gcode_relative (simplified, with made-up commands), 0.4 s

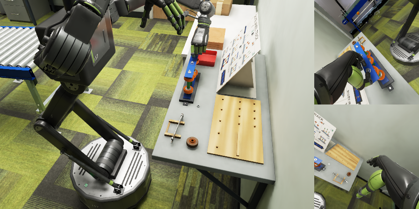R 405 -134 1282, 0 0 -100, 100 0 0, 96, tips 15 -12 123, 21 106 124, 4 106 125, -13 107 122, -28 104 102. L 461 281 949, -1 1 -100, 11 99 1, 10, tips 18 -29 107, 17 -66 107, 6 -43 74, -9 -40 66, -21 -39 60. Base. Camera 595 -816 1599, -22 71 -67, 96 27 -3

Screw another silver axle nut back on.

T1 G91 G1 X-0.1 Y0.4 Z0.1
T2 G91 G1 X0.7 Y2.7 Z-1.3 A0.0 B-0.3 C39.8 S10.3
